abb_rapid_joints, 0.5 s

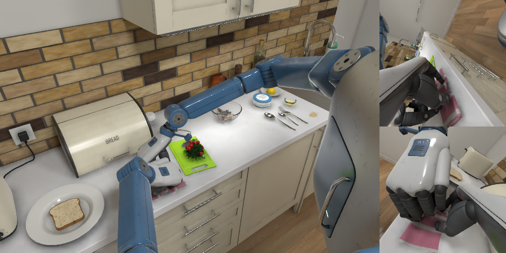R joints 41 63 -63 100 80 -40 -9, 669 -330 932, -8 11 -99, 78 62 0, 20, tips 22 37 177, 22 94 178, 9 62 105, -14 57 94, -30 55 85. L joints 57 5 -82 73 92 -54 -95, 625 -281 931, 29 -35 -89, 77 64 0, 19, tips 19 -40 177, 21 -100 178, 9 -62 105, -14 -57 94, -30 -55 84. Torso joints 568. Camera 370 439 1765, 16 -80 -58, -98 -19 -2
T_ROB_R: MoveAbsJ [40.6,62.8,-62.8,99.5,79.6,-39.7,-9.3], vmax, fine, tool0;
T_ROB_R: g_MoveTo 19.8;
T_ROB_R: Set_thumb [21.9,36.7,176.8];
T_ROB_R: Set_index [21.6,93.8,178.1];
T_ROB_R: Set_middle [9.3,61.7,104.9];
T_ROB_R: Set_ring [-13.9,57.1,94.2];
T_ROB_R: Set_little [-30.0,55.2,84.5];
T_ROB_L: MoveAbsJ [57.2,4.8,-81.9,73.4,92.4,-54.0,-95.2], vmax, fine, tool0;
T_ROB_L: g_MoveTo 18.9;
T_ROB_L: Set_thumb [19.4,-40.5,177.2];
T_ROB_L: Set_index [20.9,-99.5,178.3];
T_ROB_L: Set_middle [9.1,-61.8,105.4];
T_ROB_L: Set_ring [-14.0,-57.0,94.0];
T_ROB_L: Set_little [-30.0,-55.4,84.4];
Set_torso [568.2];

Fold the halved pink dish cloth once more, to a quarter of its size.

T_ROB_R: MoveAbsJ [40.2,62.6,-62.9,99.2,79.8,-39.0,-9.8], vmax, fine, tool0;
T_ROB_R: g_MoveTo 6.7;
T_ROB_R: Set_thumb [20.9,45.8,176.9];
T_ROB_R: Set_index [21.8,84.4,178.2];
T_ROB_R: Set_middle [9.3,61.7,105.1];
T_ROB_R: Set_ring [-13.9,57.1,94.3];
T_ROB_R: Set_little [-29.7,55.2,84.5];
T_ROB_L: MoveAbsJ [57.1,4.6,-82.0,72.8,92.3,-54.1,-95.4], vmax, fine, tool0;
T_ROB_L: g_MoveTo 0.4;
T_ROB_L: Set_thumb [21.2,-50.1,176.5];
T_ROB_L: Set_index [21.9,-91.6,177.6];
T_ROB_L: Set_middle [8.7,-62.3,105.2];
T_ROB_L: Set_ring [-14.1,-57.1,93.9];
T_ROB_L: Set_little [-29.5,-55.3,84.4];
